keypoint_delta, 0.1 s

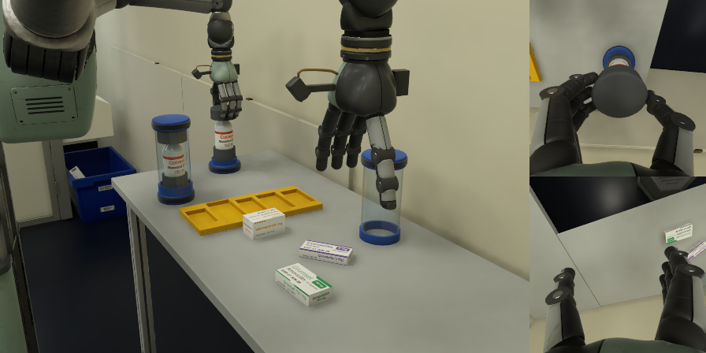R 119 248 691, 0 100 0, -29 0 96, 126, tips 0 -75 145, 23 74 147, 0 74 147, -23 74 147. L -127 386 1668, 0 100 0, -49 0 87, 71, tips 0 47 145, 23 -36 146, 0 -42 146, -23 -35 146. Base. Camera 574, 0 34 94, 100 1 0

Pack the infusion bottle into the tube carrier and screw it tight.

R500500500 L500500500505500492496500507t500498500i500501500m500501500r500500500 B500500500
